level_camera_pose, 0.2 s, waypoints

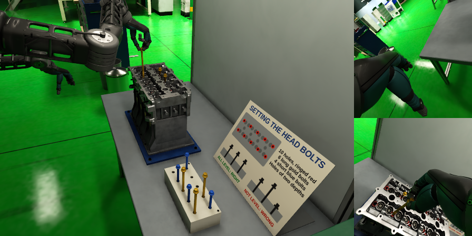R -161 367 1170, 2 100 2, 93 -2 37, 4, tips 15 38 124, 24 57 125, 6 57 125, -10 43 56. L -594 619 1272, 0 100 0, -31 0 -95, 96, tips 15 12 123, 21 -106 124, 4 -106 125, -13 -107 122. Camera 782, 0 54 84, 100 0 0
R460592543502600502593498537004t500500500i500500500m500500500r500500500 L352655568500600500469500405096t500500500i500500500m500500500r500500500

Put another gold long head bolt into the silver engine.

R460594543501600501593499537000t500512496i498494498m500492496 L352655568500600500468500405096
